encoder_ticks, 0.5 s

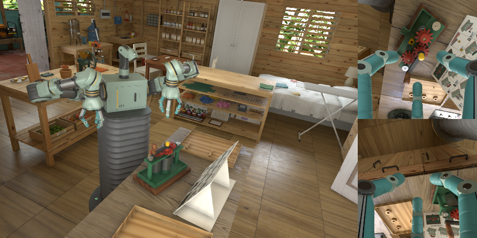R joints 115 54 -83 111 -120 140 101, 408 -282 327, 1 0 -100, 7 100 0, 46, tips 0 -31 147, 27 15 147, -27 16 146. L joints 125 18 -100 76 -101 123 98, 505 85 383, 0 0 -100, 11 99 0, 67, tips 0 42 147, 36 -21 147, -36 -21 147. Torso joints 427. Base. Camera 1514 -505 910, -76 49 -43, 50 86 10
3360,2664,1100,3306,681,3645,3197,46,0,-31,147,27,15,147,-27,16,146,3476,2255,910,2915,904,3451,3167,67,0,42,147,36,-21,147,-36,-21,147,427,0,0,2048

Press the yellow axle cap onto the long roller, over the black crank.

3360,2664,1100,3306,681,3645,3197,46,0,-31,147,27,15,146,-27,16,146,3484,2258,912,2917,903,3462,3225,71,0,43,147,38,-22,147,-37,-22,147,427,0,0,2048
